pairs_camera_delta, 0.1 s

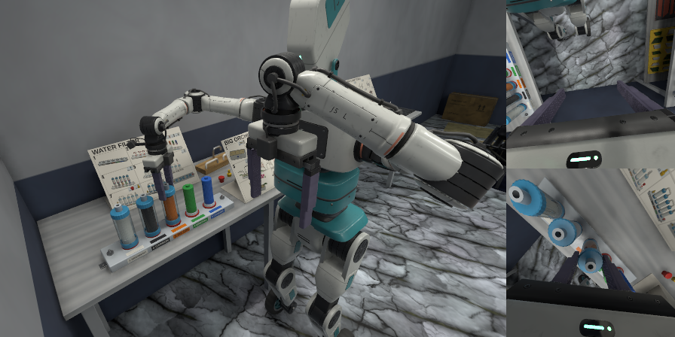R -321 88 987, 3 88 48, 17 -48 86, 56. L 53 75 550, 2 88 48, 67 34 -66, 128. Base. Camera 1516, -2 -88 -48

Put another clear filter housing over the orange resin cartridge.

R: rotation rx=+0.5 ry=+19.3 rz=+10.5 grip=-4 | L: position x=+0 y=+0 z=+0 | base forward=+0 left=+0 turn_left=+0.0
